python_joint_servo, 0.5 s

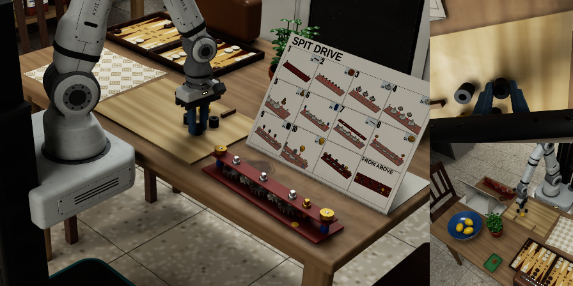R joints 23 13 142 -1 25 73, 351 -122 26, -1 0 -100, -100 7 1, 25. Torso joints 380. Base. Camera -783 -1266 920, 63 60 -50, 70 -71 3
arm.servo_j([0.393, 0.231, 2.483, -0.015, 0.432, 1.267])
arm.gripper.move(0.025)
torso.move(0.380)
base.move(0.000, 0.000, 0.000)

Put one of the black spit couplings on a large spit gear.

arm.servo_j([0.430, 0.182, 2.470, -0.014, 0.494, 1.228])
arm.gripper.move(0.015)
